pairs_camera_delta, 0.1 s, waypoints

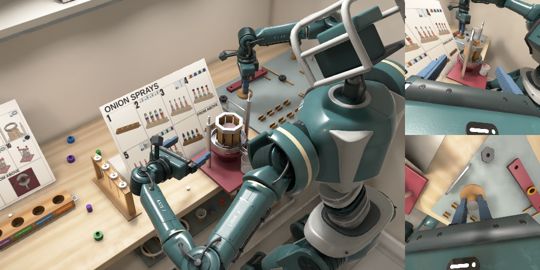R 161 -182 1605, 3 74 67, -10 -66 74, 23. L -35 39 1236, 58 -39 72, 81 37 -45, 109. Base. Camera 1057, -3 -74 -67

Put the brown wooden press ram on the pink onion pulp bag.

R: position x=+4 y=-19 z=-52 rotation rx=+0.1 ry=+0.0 rz=+0.0 grip=-6 | L: position x=+0 y=+0 z=+0 | base forward=+0 left=+0 turn_left=+0.0
